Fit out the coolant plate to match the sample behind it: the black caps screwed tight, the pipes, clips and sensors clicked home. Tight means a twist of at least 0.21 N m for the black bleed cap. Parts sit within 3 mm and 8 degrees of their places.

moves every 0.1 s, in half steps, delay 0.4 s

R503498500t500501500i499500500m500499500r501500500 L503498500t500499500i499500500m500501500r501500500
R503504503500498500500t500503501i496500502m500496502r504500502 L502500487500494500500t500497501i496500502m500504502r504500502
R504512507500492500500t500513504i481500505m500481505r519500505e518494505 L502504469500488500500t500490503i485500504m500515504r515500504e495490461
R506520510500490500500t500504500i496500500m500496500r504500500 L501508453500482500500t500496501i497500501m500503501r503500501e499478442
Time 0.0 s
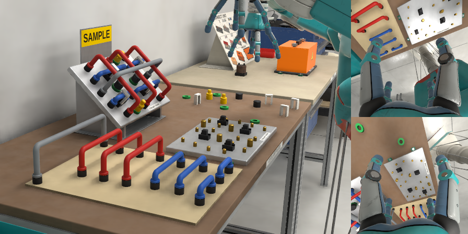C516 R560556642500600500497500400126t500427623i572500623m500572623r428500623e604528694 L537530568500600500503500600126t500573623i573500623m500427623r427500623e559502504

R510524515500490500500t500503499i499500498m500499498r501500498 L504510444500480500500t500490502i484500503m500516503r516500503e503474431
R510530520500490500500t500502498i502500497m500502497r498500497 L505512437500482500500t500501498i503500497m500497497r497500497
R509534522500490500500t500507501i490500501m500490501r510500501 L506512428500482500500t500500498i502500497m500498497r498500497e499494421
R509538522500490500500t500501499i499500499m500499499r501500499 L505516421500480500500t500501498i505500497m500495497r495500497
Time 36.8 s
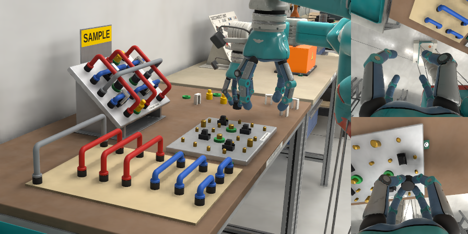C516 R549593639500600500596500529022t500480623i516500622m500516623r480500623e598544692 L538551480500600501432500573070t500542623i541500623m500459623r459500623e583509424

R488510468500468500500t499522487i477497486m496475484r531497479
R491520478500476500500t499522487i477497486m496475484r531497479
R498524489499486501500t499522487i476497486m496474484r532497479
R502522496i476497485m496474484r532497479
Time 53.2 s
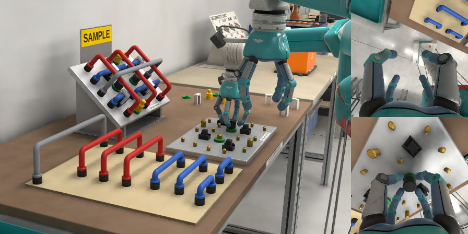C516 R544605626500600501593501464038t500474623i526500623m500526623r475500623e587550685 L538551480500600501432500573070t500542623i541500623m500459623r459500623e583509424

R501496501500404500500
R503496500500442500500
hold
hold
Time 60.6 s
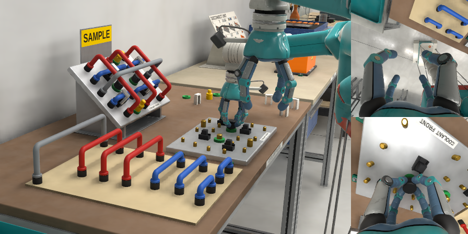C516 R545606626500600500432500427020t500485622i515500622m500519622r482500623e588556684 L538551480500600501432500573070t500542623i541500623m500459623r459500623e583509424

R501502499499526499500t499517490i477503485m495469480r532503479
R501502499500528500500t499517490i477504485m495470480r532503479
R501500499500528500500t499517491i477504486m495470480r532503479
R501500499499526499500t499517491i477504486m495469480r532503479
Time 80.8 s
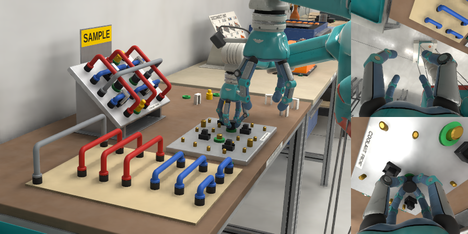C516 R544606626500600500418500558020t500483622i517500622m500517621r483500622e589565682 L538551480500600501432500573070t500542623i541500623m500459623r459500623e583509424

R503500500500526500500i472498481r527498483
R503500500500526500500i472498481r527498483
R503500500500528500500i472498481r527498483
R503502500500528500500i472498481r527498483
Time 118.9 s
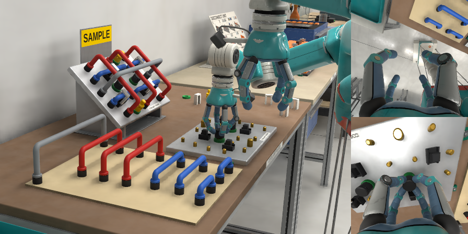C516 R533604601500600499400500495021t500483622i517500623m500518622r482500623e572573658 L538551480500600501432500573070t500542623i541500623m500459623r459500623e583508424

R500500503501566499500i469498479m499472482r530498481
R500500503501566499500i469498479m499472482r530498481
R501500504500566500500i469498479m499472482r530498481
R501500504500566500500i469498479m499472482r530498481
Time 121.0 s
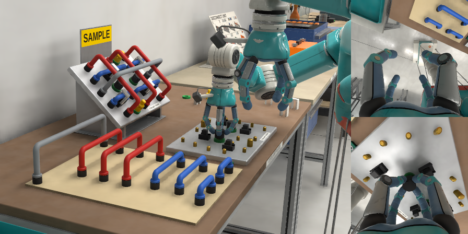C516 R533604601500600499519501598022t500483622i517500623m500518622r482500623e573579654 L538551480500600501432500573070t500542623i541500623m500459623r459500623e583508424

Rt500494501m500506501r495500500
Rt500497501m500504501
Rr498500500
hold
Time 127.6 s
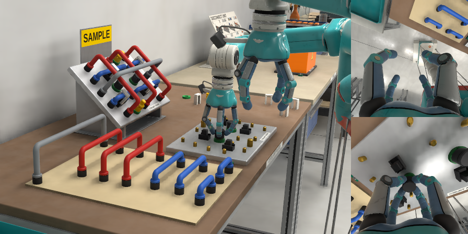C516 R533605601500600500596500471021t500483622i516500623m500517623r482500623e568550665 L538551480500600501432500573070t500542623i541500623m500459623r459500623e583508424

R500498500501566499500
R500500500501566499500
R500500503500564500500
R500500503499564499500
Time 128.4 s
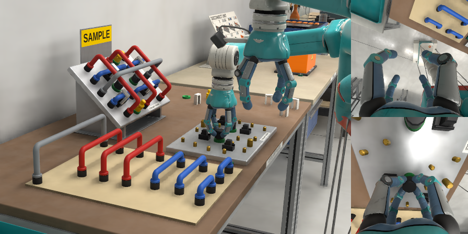C516 R533605601500600500531500405021t500483622i516500623m500517622r482500622e568554664 L538551480500600501432500573070t500542623i541500623m500459623r459500623e583508424

R500500503500566500500
R500500503500566500500
R500500503500566500500
R500498503501566499500
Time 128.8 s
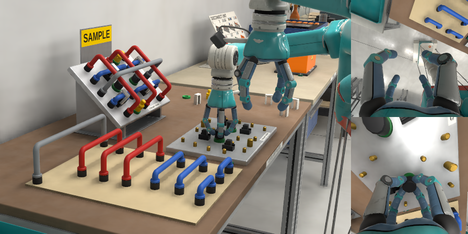C516 R533605601501600500490500401020t500483622i516500623m500517622r482500622e568555664 L538551480500600501432500573070t500542623i541500623m500459623r459500623e583508424

R500500503501564499500
R500500503500564500500
R500500503500566500500
R500500503500566500500
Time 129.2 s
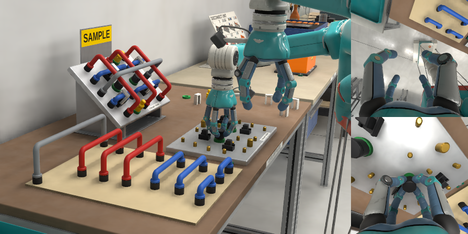C516 R533605601501600500445500417020t500483622i517500623m500517622r483500622e569557664 L538551480500600501432500573070t500542623i541500623m500459623r459500623e583508424

R500498503500564500500
R500500503500564500500
R500500503500566500500
R501500504500566500500
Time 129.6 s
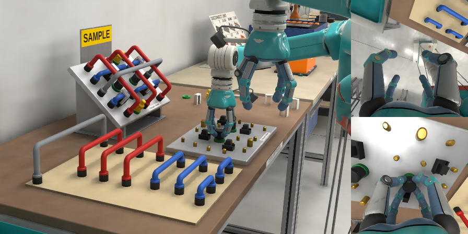C516 R533605601502600500413501452020t500483622i517500623m500517622r483500622e569559663 L538551480500600501432500573070t500542623i541500623m500459623r459500623e583508424

R501498504500564500500
R501500504501564499500
R501500504503566500500
R501500504503566500500
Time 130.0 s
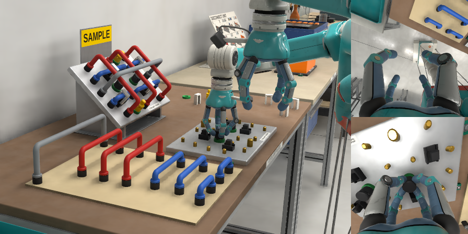C516 R533606601501600499400502504020t500483622i516500623m500517622r483500622e570562663 L538551480500600501432500573070t500542623i541500623m500459623r459500623e583508424

R501500504500564500500t500521488i470499480m499471481r529499482
R501500504500564500500
R503500503501566499500
R503500503501566499500
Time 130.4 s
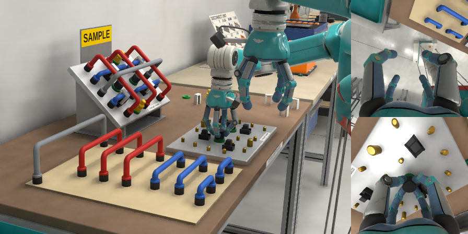C516 R533606601501600499413501549020t500483622i516500623m500517622r483500622e570565662 L538551480500600501432500573070t500542623i541500623m500459623r459500623e583508424

R503500503501564499500
R503500503503564500500
R503500503503566500500i470499480m499471481r529499482
R503500503500566500500i470499480m499471481r529499482
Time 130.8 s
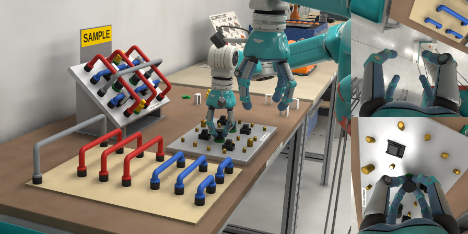C516 R533606601501600498446502584020t500483622i516500623m500517622r482500622e571568661 L538551480500600501432500573070t500542623i541500623m500459623r459500623e583508424

R503500503500564500500i470499480m499471481r529499482
R503500503501550499500i470499480m499471481r529499482
R501500501501524499500i470499480m499472481r529499482
Ri470499480m499471481r529499482
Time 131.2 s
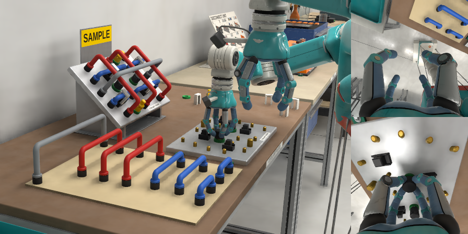C516 R533606601500600499485501599020t500483622i516500623m500517622r482500622e572570660 L538551480500600501432500573070t500542623i541500623m500459623r459500623e583508424

Ri471499480m499471481r529499482
Ri470499480m499471481r529499482
R500498500500500500500i471499480m499471481r529499482
Ri471499480m499471481r529499482
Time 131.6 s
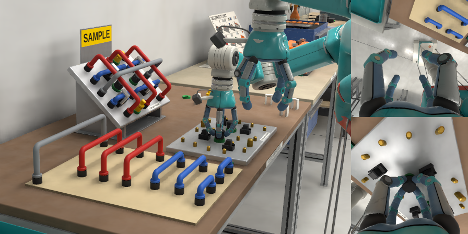C516 R533606601500600499519501598020t500483622i516500623m500517622r482500622e572573658 L538551480500600501432500573070t500542623i541500623m500459623r459500623e583508424

Ri471499480m499471481r529498482
Ri471498480m499471481r529498482
R500498500500500500500i471498480m499471481r529498482
Ri471498480m499471480r529498481
Ri471498480m499471480r529498481
Ri471498480m499471480r529498481
Rt500515492i478499487m499479487r522499488
Rt500505498i493500497m500493497r507500497
Rt500499500i501500500m500501500r499500500
Rt500498500i502500500m500502500r498500500
Rt500497500i503500500m500503500r497500500
Rt500496500i505500500m500504500r497500500
Rt500494500i507500500m500506500r494500500
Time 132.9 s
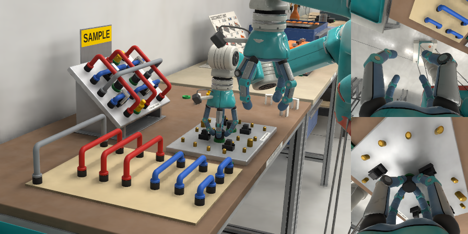C516 R533606601500600498519502598023t500482623i517500623m500518623r481500623e572573658 L538551480500600501432500573070t500542623i541500623m500459623r459500623e583508424

R503496500r495500500
Ri505500500r497500500
hold
Ri504500501
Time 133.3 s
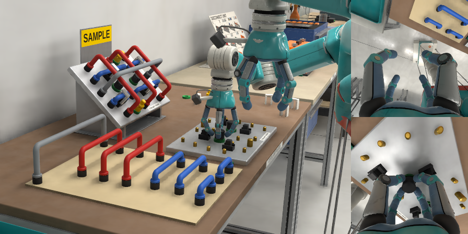C516 R533606601500600499520501598030t500478623i521500623m500522623r478500623e572573658 L538551480500600501432500573070t500542623i541500623m500459623r459500623e583508424

R501490501i504500501
R503486503500490500500i505500501e492474512
R503490503501452501500i503500501e486442526
R501494501501416501500i499500500
R501494501500400500500
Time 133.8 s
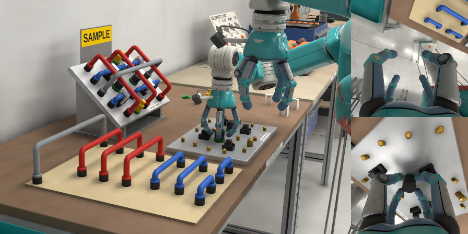C516 R533606601500600499519501598038t500474623i524500622m500526623r474500623e572573659 L538551480500600501432500573070t500542623i541500623m500459623r459500623e583508424

R501496499500398500500e495476507
R501496499500396500500
R501496499499396501500
R503498500499396501500
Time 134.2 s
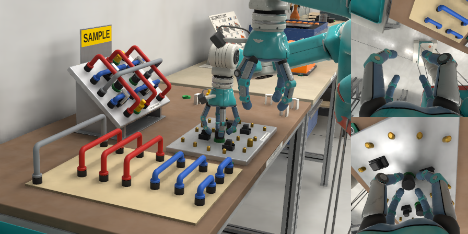C516 R533604601500600500487500599038t500474623i528500623m500526623r474500623e570565662 L538551480500600501432500573070t500542623i541500623m500459623r459500623e583508424

R501496501499396501500
R501496501501396501500
R500496500501396501500
R501496499500396500500
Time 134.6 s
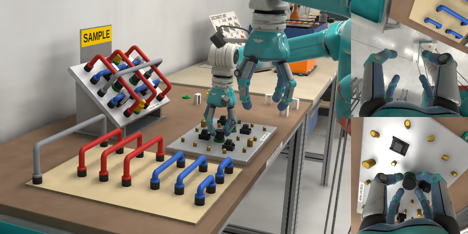C516 R533604601500600499416501555038t500474623i526500623m500526623r474500623e570560664 L538551480500600501432500573070t500542623i541500623m500459623r459500623e583508424

R501496499499396501500
R501496499500396503500
R503496500501396501500
R503496500500396500500
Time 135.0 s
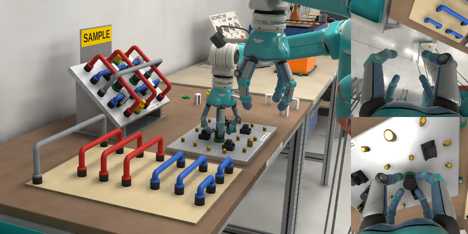C516 R533605601500600499402500481038t500474623i526500623m500526623r474500623e569557664 L538551480500600501432500573070t500542623i541500623m500459623r459500623e583508424

R500496500500396500500
R500496500500398503500
R503496500500396503500
R503498500500396500500e497482503
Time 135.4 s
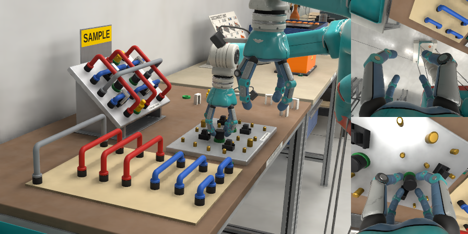C516 R533604601500600499435499424038t500474623i526500623m500526623r474500623e569555665 L538551480500600501432500573070t500542623i541500623m500459623r459500623e583508424

R503496500500396500500
R501496501500396503500
R501496501500396503500
R500496500501396501500
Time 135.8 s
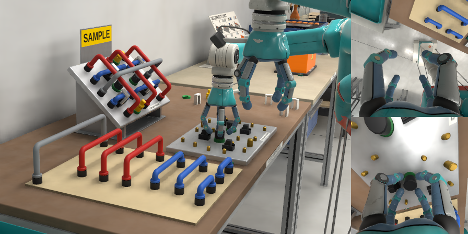C516 R533605601500600499515499401038t500474623i526500623m500526623r474500623e568552665 L538551480500600501432500573070t500542623i541500623m500459623r459500623e583508424

R501496499500396500500
R503496497500396500500
R503496500499396501500
R501496501499396501500
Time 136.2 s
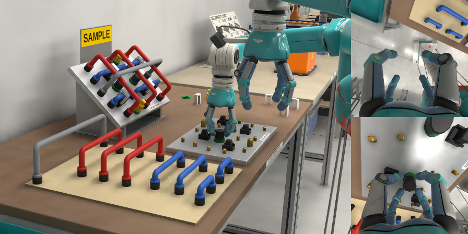C516 R533605601500600499573499432038t500474623i526500623m500526623r474500623e568550666 L538551480500600501432500573070t500542623i541500623m500459623r459500623e583508424

R501496501500396503500
R500496500500396503500
R503496500501406501500
R503496500500444500500
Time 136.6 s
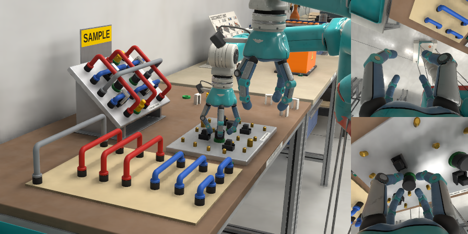C516 R533604601501600498599499512038t500474623i526500623m500526623r474500623e568548666 L538551480500600501432500573070t500542623i541500623m500459623r459500623e583508424

R503496500500480500500
hold
Rt500504500i495500500m500496500r504500500
hold
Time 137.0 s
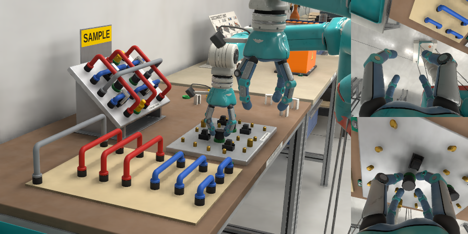C516 R533604601500600499572500569038t500474623i526500623m500526623r474500623e567547665 L538551480500600501432500573070t500542623i541500623m500459623r459500623e583508424

Rt500504500i495500500r504500500
Rt500504500i495500500m500496500r505500500
Rt500504500i495500500m500496500
Rt500499500i495500500r505500500
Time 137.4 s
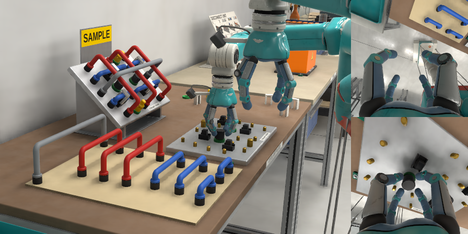C516 R533604601500600499566500575037t500475623i525500623m500525623r475500623e567547665 L538551480500600501432500573070t500542623i541500623m500459623r459500623e583508424

Rt500499500i495500500m500496501r499500500
Ri499500500m500496501
Ri500500499m500495500
Rt500502499i496500498m500497499r504500499
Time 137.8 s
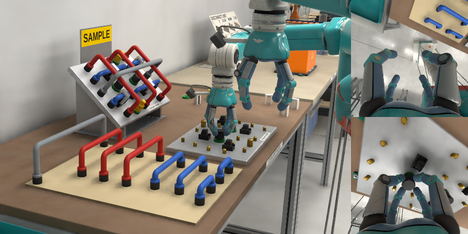C516 R533604601500600499566501575027t500479623i519500623m500520623r479500623e567547665 L538551480500600501432500573070t500542623i541500623m500459623r459500623e583508424

Rt500511495i483500492m500485492r517500493
R500498500500504500500t500517492i474500486m500477486r525500487
R500498500500524500500
R501498499500544500500i477500487
R501500499500552500500
R500500500500552500500
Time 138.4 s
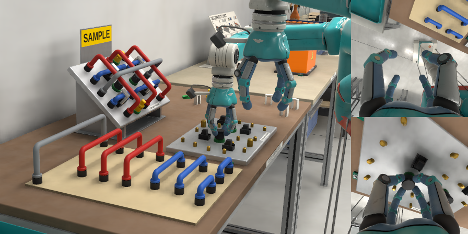C516 R533604601500600499566500575023t500479623i517500623m500516623r480500623e567547665 L538551480500600501432500573070t500542623i541500623m500459623r459500623e583508424

R500500500500554500500t500516492i474500485m500476485r525500486
R500500500500554500500t500518490i472500482m500473482r528500483
R500500500500554500500t500520488i469500479m500471479r531500480
R500498500500554500500m500471480
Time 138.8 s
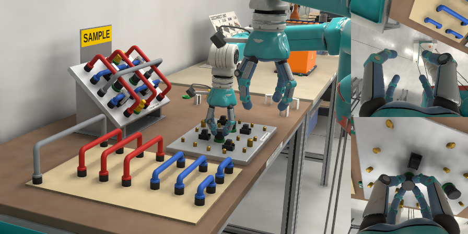C516 R533605601500600499583500555022t500480622i516500623m500516623r481500623e567547665 L538551480500600501432500573070t500542623i541500623m500459623r459500623e583508424

R499498501500554500500t500520489
R499500501500554500500
R499500501501554499500
R499498501501554499500
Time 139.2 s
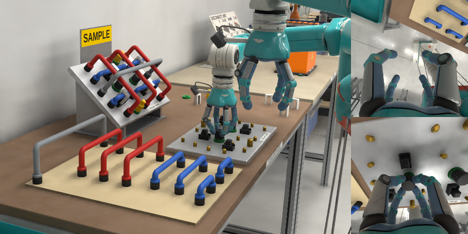C516 R533605601500600499599500514022t500481622i516500623m500516622r481500623e568549666 L538551480500600501432500573070t500542623i541500623m500459623r459500623e583508424

R499500501500554500500 L500498500
R497500503500554500500
R497498503500554500500
R497500503500554500500
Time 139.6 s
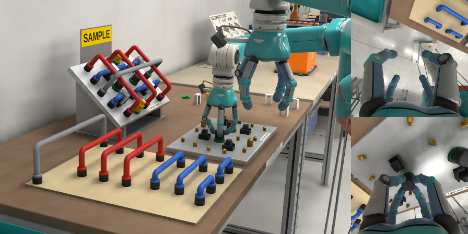C516 R533605601500600499598499480022t500481622i516500623m500516623r481500623e568550665 L539551480500600501432500573070t500542623i541500623m500459623r459500623e583508424

R497500503500554500500
R498498504501554499500
R498500504503554500500
R498500504503556500500
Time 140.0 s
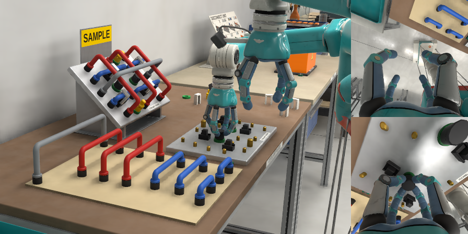C516 R533605601501600499580499440022t500481622i516500623m500516623r481500623e568552665 L538552480500600501432500573070t500542623i541500623m500459623r459500623e583508424

R497500505500556500500i469501478m500472481r530501480
R497500505500554500500i469501478r530501480
R497500505500554500500i469501478r530501480
R498500507501554499500i469501478m500471480r530501480
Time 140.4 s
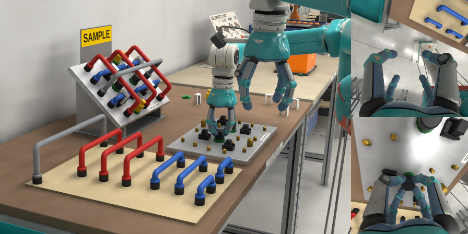C516 R533605601501600499555499416022t500481622i516500623m500516623r481500623e568553665 L538552480500600501432500573070t500542623i541500623m500459623r459500623e583508424

R498500507501554499500i469502478r530502480
R498500507501556499500i469502478r530502480
R498500507501556499500i469502478r530502480
R500500506503554500500i469502478r530502480
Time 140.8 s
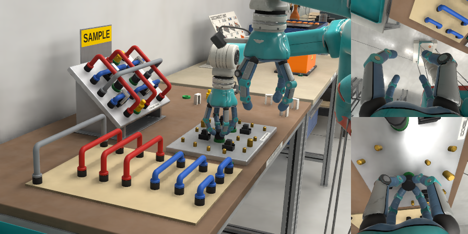C516 R533605601500600498513498401022t500481622i516500623m500516623r481500622e568554665 L538552480500600501432500573070t500542623i541500623m500459623r459500623e583508424

R501500507501554501500i469502478r530502480
R501500507500554500500i469502478r530502480
R501500507501554499500i469502478r530502480
R501500507501554499500i469502478r530502480
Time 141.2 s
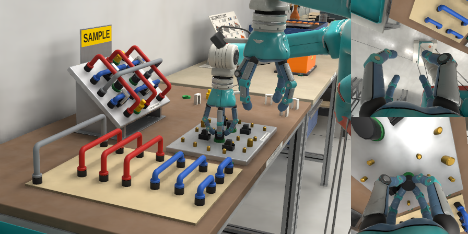C516 R533605601501600499473499404022t500481622i516500623m500516623r481500622e569556664 L538552480500600501432500573070t500542623i541500623m500459623r459500623e583508424

R501500507501554499500i469502478r530502481
R501500507501556499500i469502478r530502481
R501502507501556499500i469502478r530502481
R502500509501554499500i469502478m500471481r530503481
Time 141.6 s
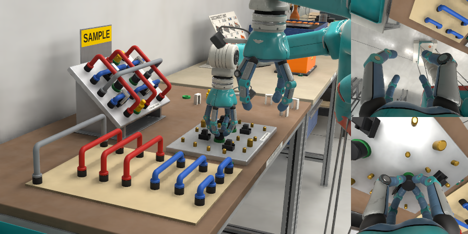C516 R533605600500600499438499421022t500481622i516500623m500516623r481500622e569558664 L538552480500600501432500573070t500542623i541500623m500459623r459500623e583508424

R504500507501554499500i469503478r530503481
R504502507501554499500i468503478r530503481
R504502507501554499500i468503478r530503481
R504500507501554499500i468503478r530503481
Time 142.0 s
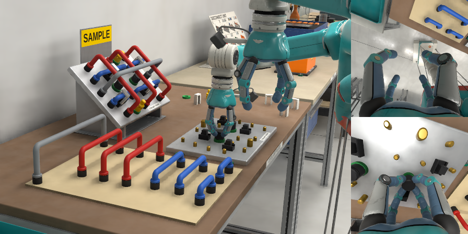C516 R533605601500600499415500448022t500481622i516500623m500516623r481500622e569559663 L538552480500600501432500573070t500542623i541500623m500459623r459500623e583508424

R504500507501554499500i468503478r530503481
R505502506501554499500i468503478r530503481
R505502506501554499500i468503478r530503481
R505500506501554499500t500519490i468503478m501471481r530503481
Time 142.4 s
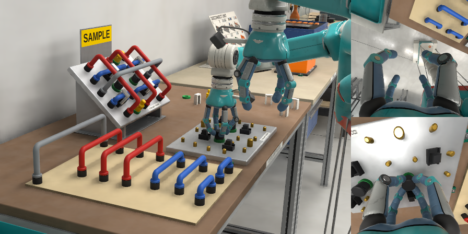C516 R533605601500600498401500484022t500481622i516500623m500516623r481500622e570561663 L538552480500600501432500573070t500542623i541500623m500459623r459500623e583508424

R504500504501554499500i468503477m501471481r530503481
R504502504501554499500i468503477m501471481r530503481
R504500504500554497500i468503477m501472481r530503481
R505500503500554497500i468503477m501472481r530503481
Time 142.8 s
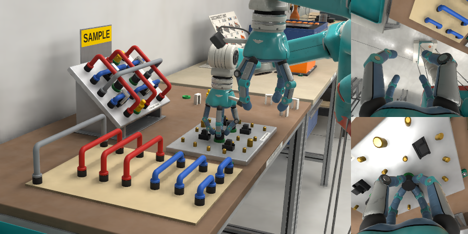C516 R533605601500600499404501528022t500481622i516500623m500516623r481500622e570564662 L538552480500600501432500573070t500542623i541500623m500459623r459500623e583508424

R505502503501554499500i468503477m501472481r530503481
R505500503501554499500i468503477m501472481r530503481
R505500503501554499500i468503477m501472481r530503481
R505500503501554499500i468503477m501472481r530503481
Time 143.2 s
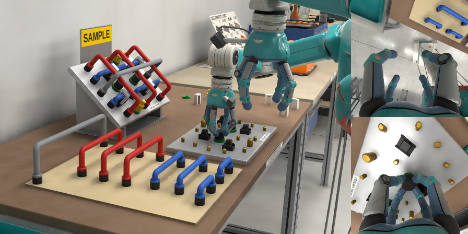C516 R533605601501600498423501563022t500481622i516500623m500516622r481500622e571566662 L538552480500600501432500573070t500542623i541500623m500459623r459500623e583508424

R504500502500554500500i468503477m501472482r530503481
R504500502500554500500i468503477m501472482r530503481
R504500502501554499500i468503477m501472482r530503481
R504500502500554497500i468503477m501472482r530503481
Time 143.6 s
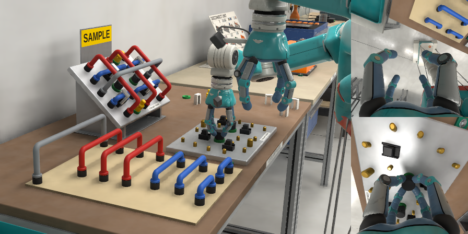C516 R533605601500600499453501589022t500481622i516500623m500516622r481500622e571568661 L538552480500600501432500573070t500542623i541500623m500459623r459500623e583508424

R504500502499554499500i468503477m501472482r530504481
R504500502500548500500i468503477m501472482r530504481
R503500500501530499500i468503477m501472482r530504481
Ri468503477m501472482r530504481
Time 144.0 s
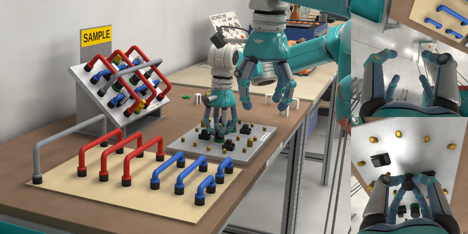C516 R533605601500600499491501600022t500481622i516500623m500516622r481500622e572571659 L538552480500600501432500573070t500542623i541500623m500459623r459500623e583508424

R503500500i468503477m501472482r530504481
Ri468503477m501472482r530504481
Rt500514493i476502485m501479488r522502488
Rt500504498i492501496m500493497r507501497
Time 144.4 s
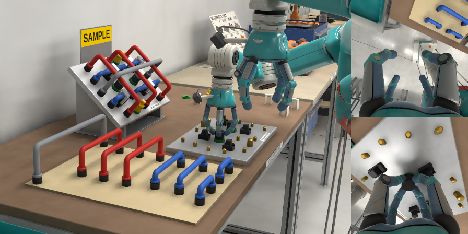C516 R533605601500600499519501598022t500481622i516500623m500516622r481500622e573573659 L538552480500600501432500573070t500542623i541500623m500459623r459500623e583508424

Rt500499500i501500500m500501500r499500500
Rt500498500i502500500m500502500r498500500
Rt500497500i503500500m500503500r497500500
Rt500496500i504500500m500505500r496500500
Rt500495500i508500500m500507500r496500500
Rt500497500i506500500
Rt500499500
R500494497e497492503
